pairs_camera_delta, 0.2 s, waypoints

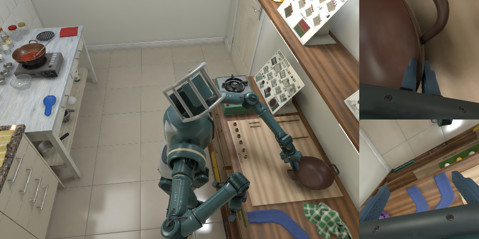R 226 374 1122, 1 66 75, 16 -74 65, 110. L 691 288 1535, 45 81 37, -63 -1 78, 10. Base. Camera 1390, -1 -66 -75

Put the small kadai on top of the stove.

R: position x=-1 y=+0 z=+0 | L: position x=+1 y=-9 z=-10 rotation rx=-0.9 ry=+1.0 rz=-0.9 grip=-4 | base forward=+0 left=+0 turn_left=+0.0
